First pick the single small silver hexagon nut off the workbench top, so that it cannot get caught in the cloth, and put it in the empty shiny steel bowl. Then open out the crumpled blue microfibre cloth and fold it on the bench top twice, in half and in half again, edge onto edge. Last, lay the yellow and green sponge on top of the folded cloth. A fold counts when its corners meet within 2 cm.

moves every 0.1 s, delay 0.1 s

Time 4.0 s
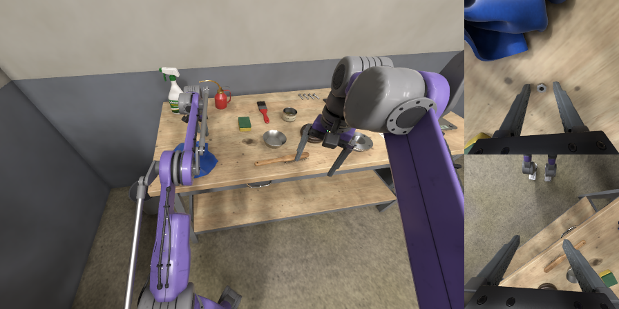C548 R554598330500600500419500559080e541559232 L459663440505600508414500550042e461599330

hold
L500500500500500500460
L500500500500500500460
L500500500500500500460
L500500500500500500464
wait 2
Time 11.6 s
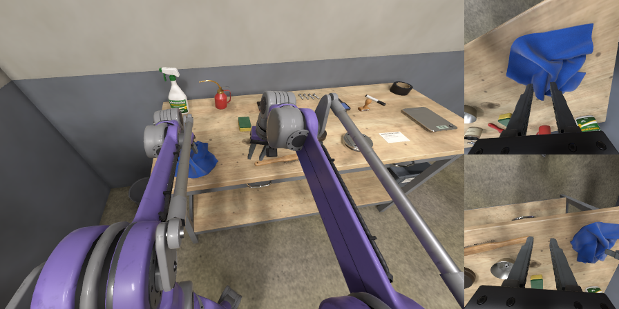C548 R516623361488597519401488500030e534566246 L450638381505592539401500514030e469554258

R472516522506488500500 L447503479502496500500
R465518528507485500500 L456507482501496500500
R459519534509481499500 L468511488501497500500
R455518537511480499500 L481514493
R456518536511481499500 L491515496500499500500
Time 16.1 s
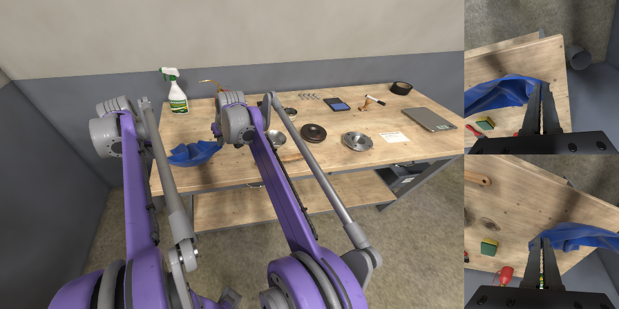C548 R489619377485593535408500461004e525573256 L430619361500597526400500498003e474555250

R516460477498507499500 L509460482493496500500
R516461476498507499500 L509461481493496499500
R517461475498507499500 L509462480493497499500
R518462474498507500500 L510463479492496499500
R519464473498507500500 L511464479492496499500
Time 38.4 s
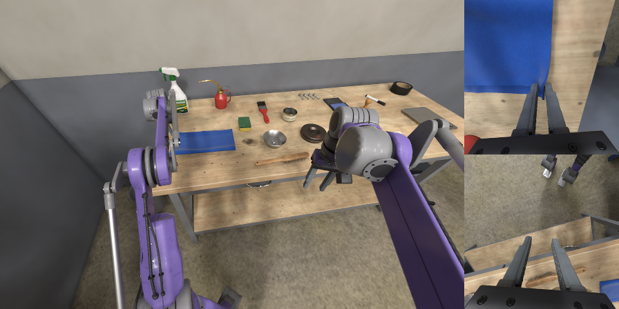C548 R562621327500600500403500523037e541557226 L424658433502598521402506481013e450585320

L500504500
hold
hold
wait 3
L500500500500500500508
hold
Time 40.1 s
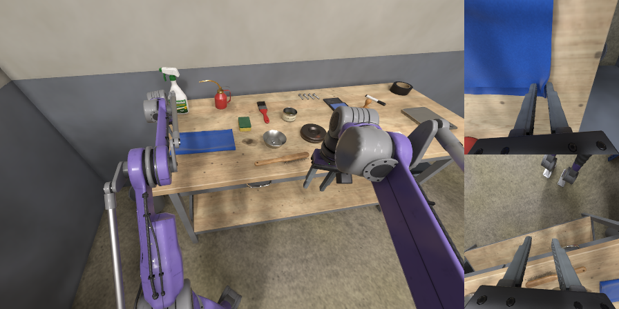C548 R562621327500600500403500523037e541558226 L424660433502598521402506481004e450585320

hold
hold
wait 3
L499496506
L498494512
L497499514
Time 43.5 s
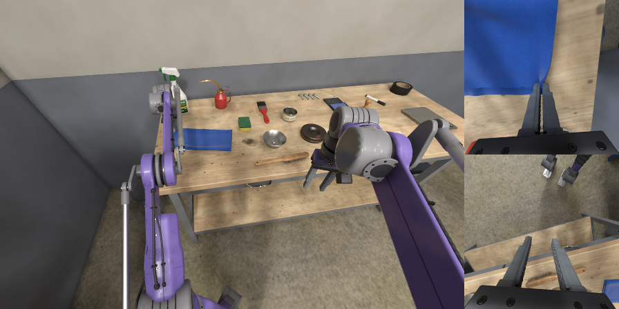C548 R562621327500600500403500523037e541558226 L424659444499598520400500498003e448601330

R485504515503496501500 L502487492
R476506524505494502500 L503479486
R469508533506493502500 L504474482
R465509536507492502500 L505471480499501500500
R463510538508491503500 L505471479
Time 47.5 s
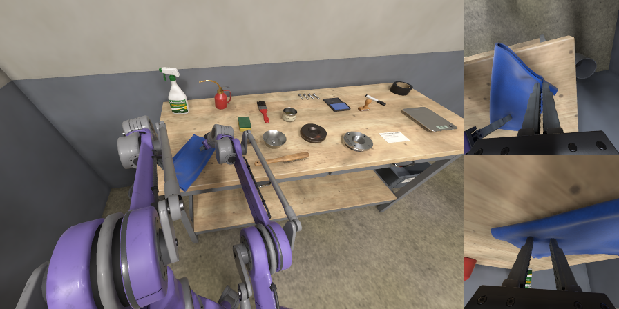C548 R464661411459577548424500436030e516607281 L430646367499598520400500498003e468555264

hold
R507503500499506499500 L495503509500499500500
R515503498499513499500 L490506519500497500500
R520503498499518499500 L487509527500496500500
R523503497500521499500 L486510531500496500500
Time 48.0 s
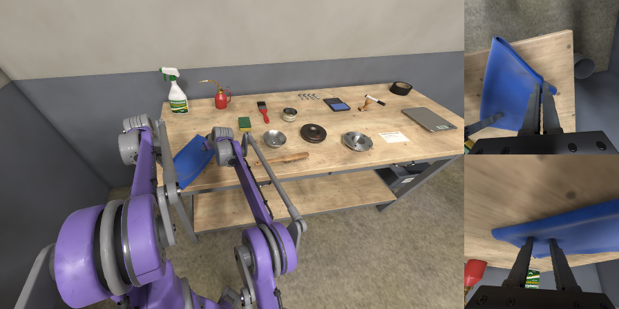C548 R469661410467578554414500449030e517600277 L427648375499598520400500495003e465556271

R524502496500523499500 L488510533500496500500
R523502495499523500500 L490511534500496500500
R521503495499522500500 L493511534501496500500
R519503494499522499500 L495511535501496500500
R517502494499521499500 L498510534500496500500
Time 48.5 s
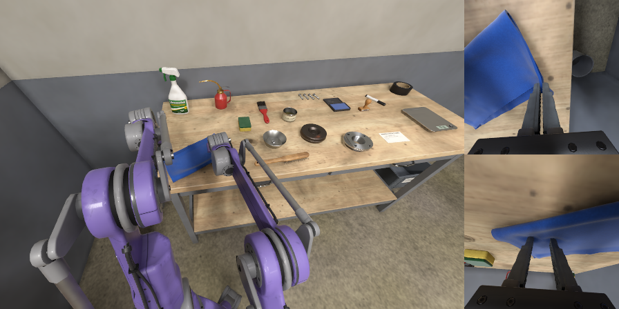C548 R479661407491577563401499487030e517591272 L422654393498598520401500487003e459561289

R516502494499519499500 L501509532500496500500
R514503495499518499500 L503508529501496501500
R512502495499517500500 L504507526501497501500
R510502495500514500500 L504506523500497500500
R508503496500512499500 L504505520
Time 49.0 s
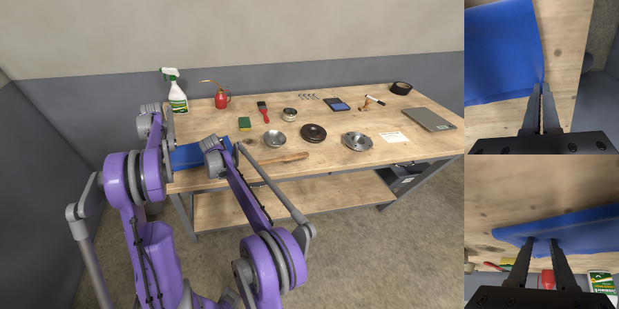C548 R485661405509578562401499516030e515590271 L423658407496598520402500481003e456566299

R505502498 L503503512500498500500
R503502500499503500500
hold
L500500500
hold
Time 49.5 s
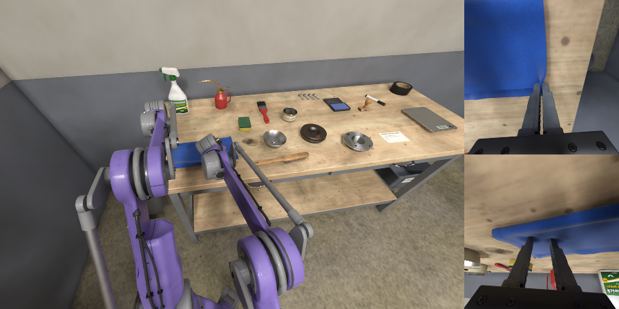C548 R487661404514578561403499524030e514590271 L424659411496598520402500479003e456569304

L500501501500500500527
hold
L500500500
hold
hold
hold
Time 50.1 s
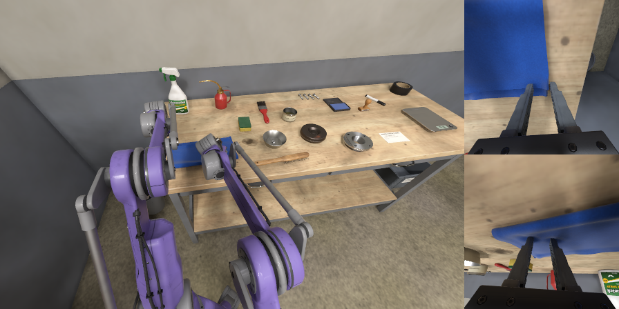C548 R487661404515578561403499524030e514590271 L424659411496598520402500479030e456569304

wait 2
R501493498 L500497501
R501482497 L500494501
R500468495 L500490500
R502460491499500500500 L500488499500502500500
R513465482496500500500 L501490499499512501500
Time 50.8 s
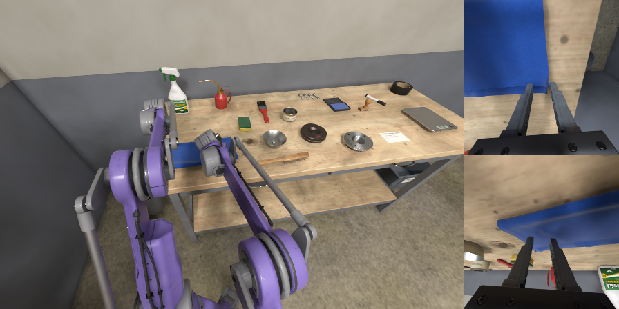C548 R487651402515578561403500524030e515585267 L424656411496598519402500480030e456569302

R527475473494500501500 L502493500497522502500
R536483468492500502500 L503496501497528503500
R538487465490500503500 L504498501497530503500
R540489464490500503500 L503499500497531502500
R540489464490500502500 L503499501497532502500
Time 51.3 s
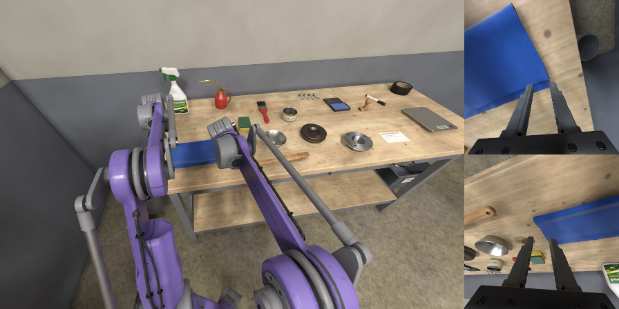C548 R501640388512585551403500524030e524574257 L425653411499599516402496519030e455570304

R539490463490500502500 L503501501498532502500
R539492463490499502500 L503503501498532502500
R540493462489499502500 L503504500498532501500
R539493461489500502500 L503505500499532501500
R539493461490500502500 L503506501499532500500
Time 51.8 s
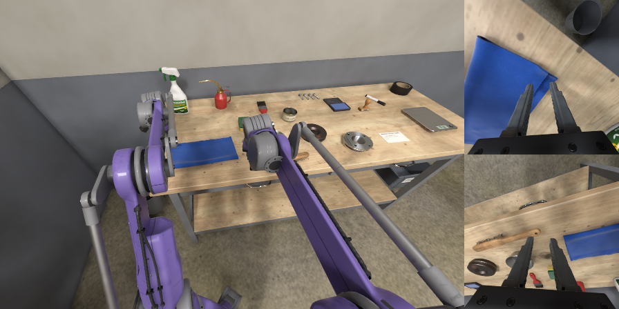C548 R525634365507594532403500523030e535563241 L427654411505599510436495576030e453572308

R539493461490500502500 L503506501499531500500
R538492462490500502500 L502507501500528500500
R537490463490500502500 L502507500500523500500
R535487465490500502500 L501507500500513500500
R532485467491500502500 L501508500
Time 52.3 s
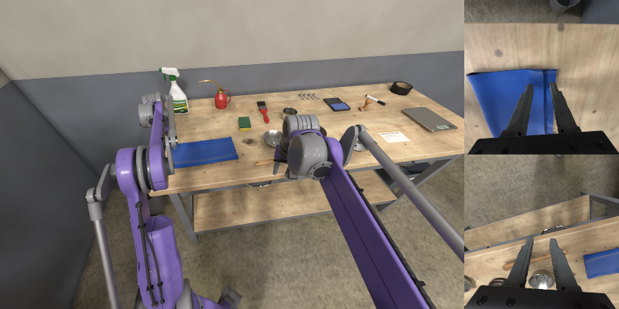C548 R546629344503599515403500523030e540559230 L428658412509599506481496598030e452575311

R531484469492500501500 L500508500
R529485471492500501500 L500508500
R523488476493500501500 L500506500
R516492484496500501500 L500504500
R508496492498500500500 L500503500
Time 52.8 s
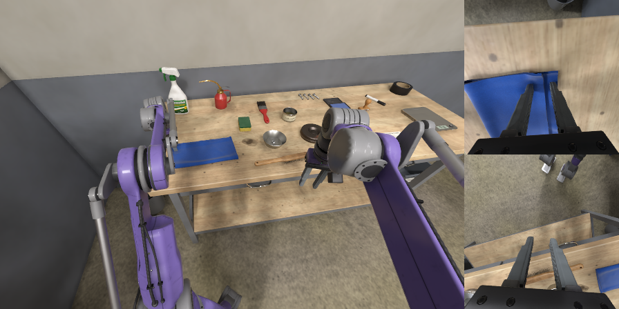C548 R560622329500600501403500522030e541557225 L428661412509599506482496598030e452576311

hold
hold
R500500501
hold
hold
L500502500500500500470
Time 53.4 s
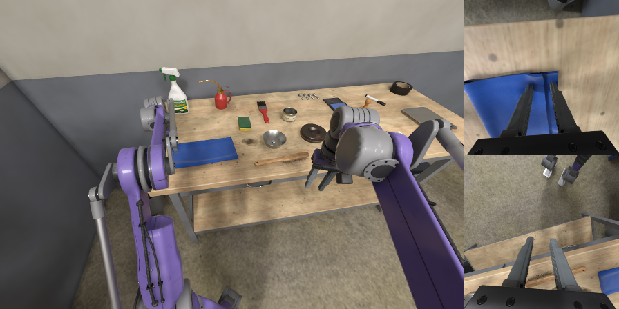C548 R562621328500600500403500522030e541557226 L428662412509599506482496598030e452576311

hold
hold
hold
hold
L499503502
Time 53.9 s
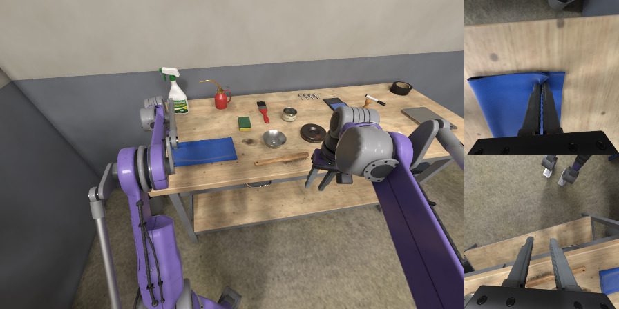C548 R562621328500600500403500522030e541557226 L428661412509599506482496598003e452576312

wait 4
L500496501
L501490501
L502483501
L502478500
L502480500
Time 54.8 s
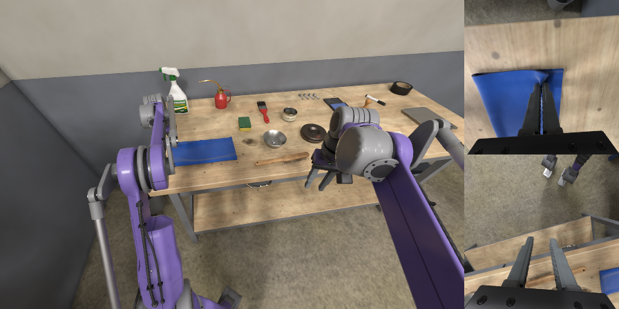C548 R562621327500600500403500522030e541557225 L429656412509599506482496598003e453574310

L501486500
L501493501
hold
hold
hold
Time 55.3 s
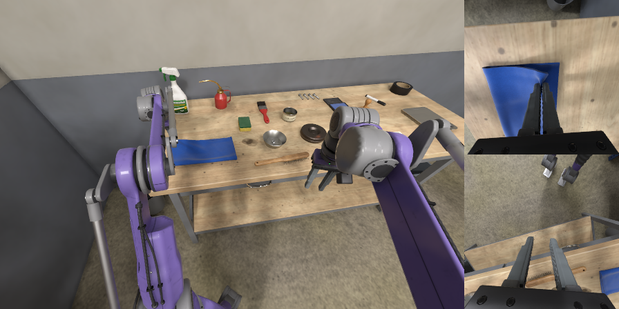C548 R562621327500600500403500522030e541557225 L430651412509599506482496598003e453574309

L500503506500502500500
L499506512500503500500
L499509515500504500500
L499511515501504500500
L500512511
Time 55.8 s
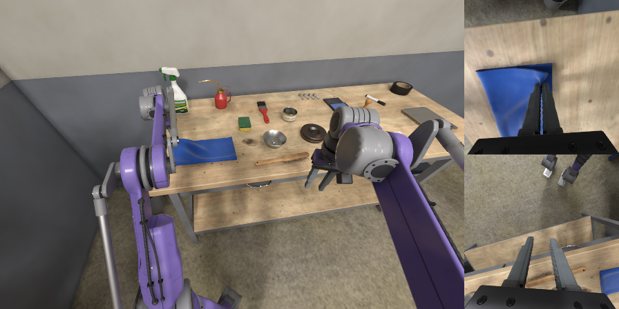C548 R562621327500600500403500522030e541557225 L429654418509599506487495599003e452579315

L500512507
L500512504
L500512503
hold
L500502500
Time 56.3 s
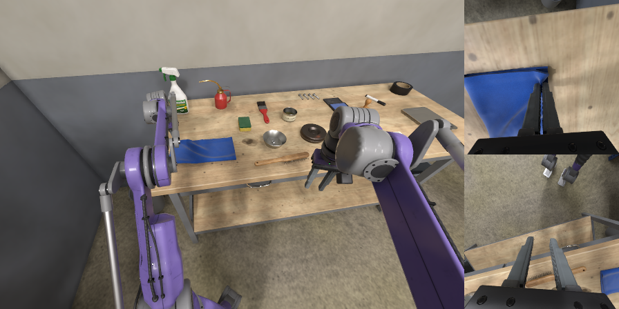C548 R562621327500600500403500522030e541557225 L429660420509599506487495599003e451582317

L500500500500501500500
hold
hold
L500500500500500500534
hold
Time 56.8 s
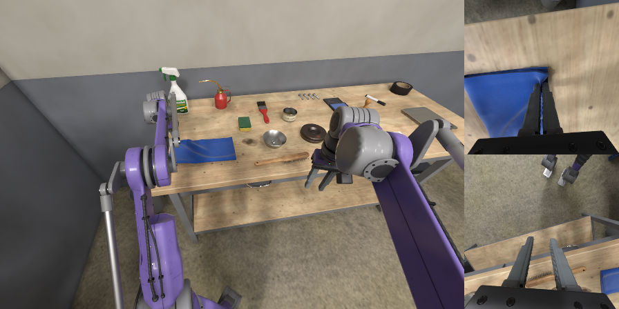C548 R562621328500600500403500522030e541557225 L429660420509599506488495599003e451582317

hold
hold
hold
hold
L500499500
L500490502
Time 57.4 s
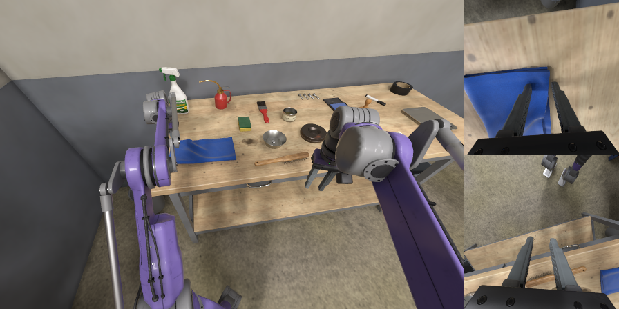C548 R562621328500600500403500522030e541557225 L429660420509599506488495599037e451582317

L499481503500498500500
L498477499500488499500
L498478494500477498500
L498483489500470498500
L498489487500468497500
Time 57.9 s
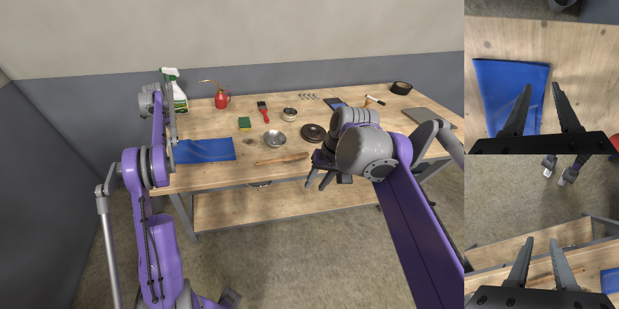C548 R562621328500600500403500522030e541557225 L428649418509599509459496591037e452578313

L498492486500467496500
L498494486500467496500
L498496486500467496500
L498498487500467496500
L498500488500467495500
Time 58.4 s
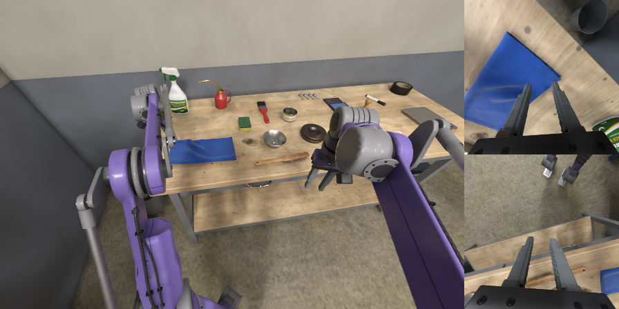C548 R562621328500600500403500522030e541557225 L427646411509598515413500549037e454569304

L498502489500468494500
L497503489500469494500
L498503490500470494500
L499502492500477495500
L499501494500485497500
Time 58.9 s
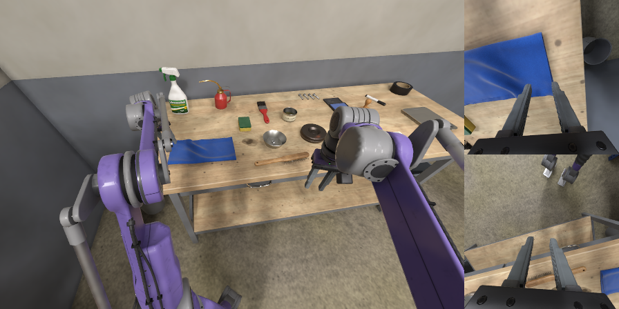C548 R562621328500600500403500522030e541557225 L426648405510597521401511496037e455565297

L499501497500492499500
hold
hold
L500510498
L500520497
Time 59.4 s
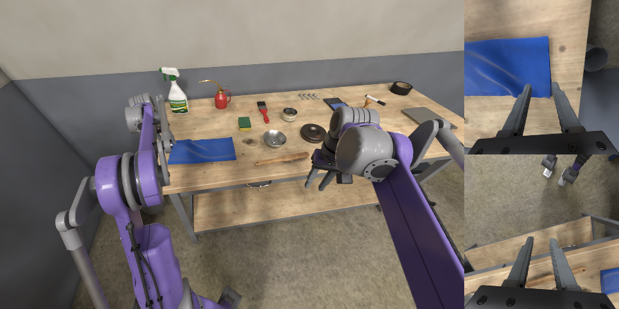C548 R562621328500600500403500522030e541557225 L426649404509597522401511489037e456565296

L500526496500501500500
L500527496
L500523498
L500517500
L500509500
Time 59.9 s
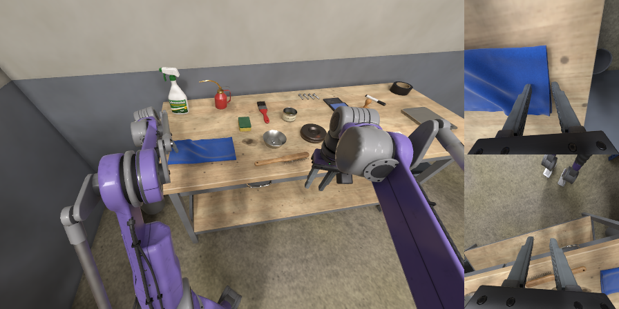C548 R562621328500600500403500522030e541557225 L426662403509597522401512490037e455566299

hold
hold
L500502500499500499490
L500502500499500499490
L500502500500500500490
L501502500500500500490
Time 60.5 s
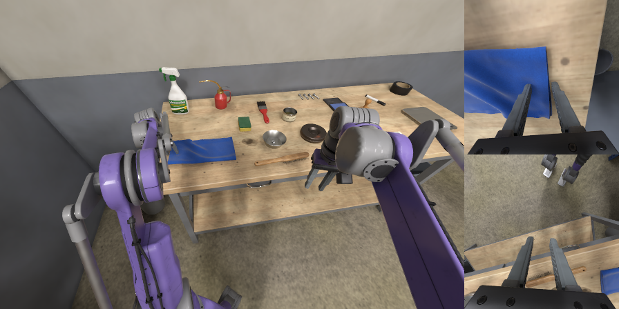C548 R562621328500600500403500522030e541557225 L426662403510597521401512490027e455566299

L500502500500500500490
L500502500500500500490
L500502500500500500490
L499502500500500500491
L498502500499500501492
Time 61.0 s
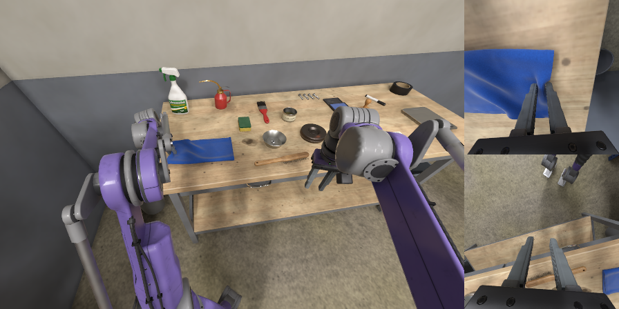C548 R562621328500600500403500522030e541557226 L426662403510597522401513490010e454566299

L498503500499500501495
L499503501
hold
hold
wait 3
L502495501500500502500
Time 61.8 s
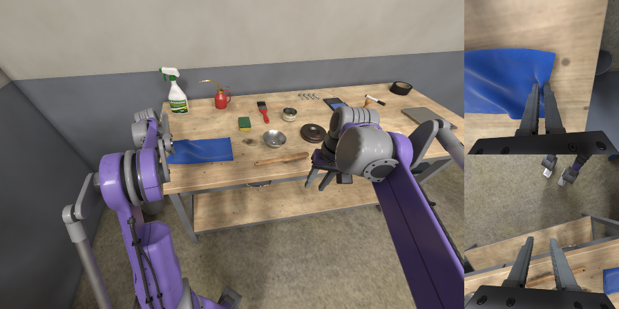C548 R562621328500600500403500522030e541557226 L426662403510597521401512490007e454567299

L506487501500500504500
L511479501499500506500
L513473501499500507500
L512476501500500506500
L508483500500499505500
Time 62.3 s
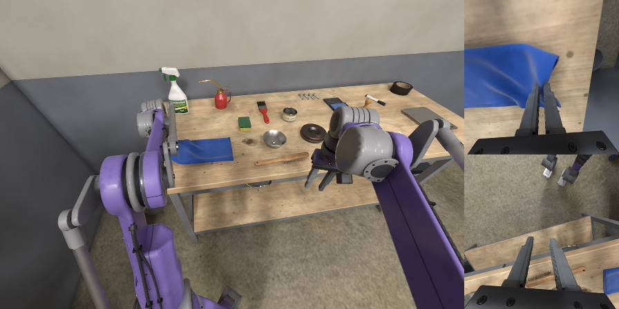C548 R562621328500600500403500522030e541557226 L431651403500598520401502490007e459564294

L504491500
hold
hold
hold
L507494499497500505500
L516487499495499509500
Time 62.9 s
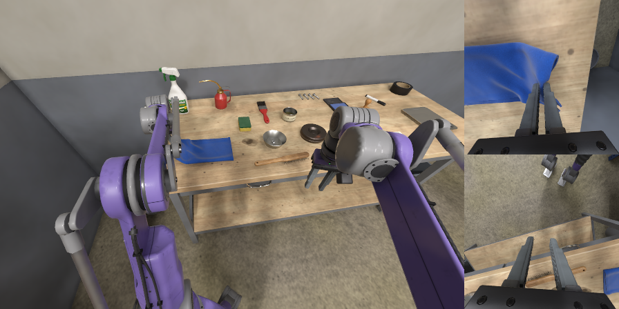C548 R562621328500600500403500522030e542557225 L433649403497598519401499489007e461563293

L527481500493499513500
L535479501492499517500
L540482502494498518500
L543487504496498517500
L545492505497499515500
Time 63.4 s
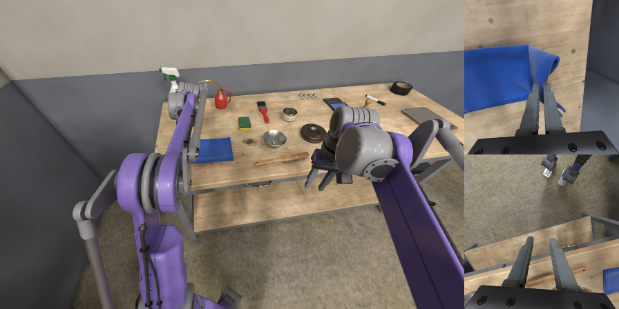C548 R562621328500600500403500522030e541557225 L450639403470595507405471488007e469565296

L545497505498499515500
L543504505499499514500
L541511504499500513500
L538517504498500511500
L536521504498499510500
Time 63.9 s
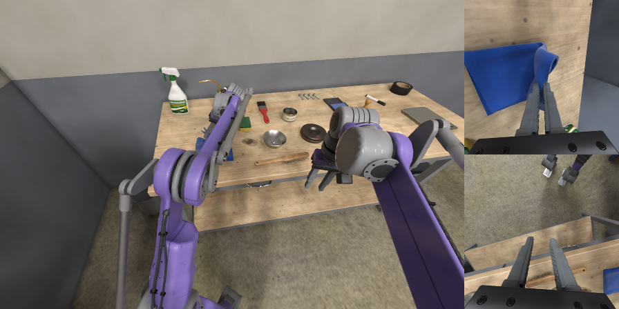C548 R562621328500600500403500522030e541557225 L474641406446584504416447488006e480573306

L532523504499499509500
L528523503499500508500
L520520502500500505500
L513518501500500503500
L508517501
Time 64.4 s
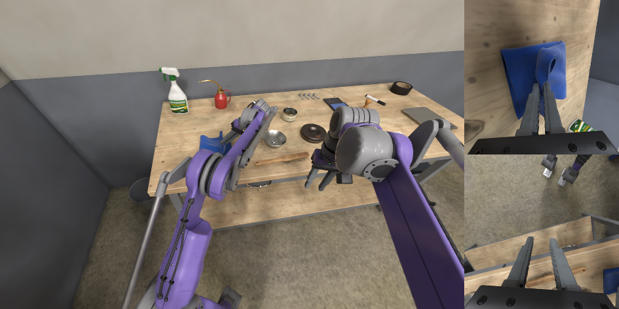C548 R562621327500600500403500522030e541557225 L489652408435576503424436488006e489583313

L506515501
L504509501
hold
hold
hold
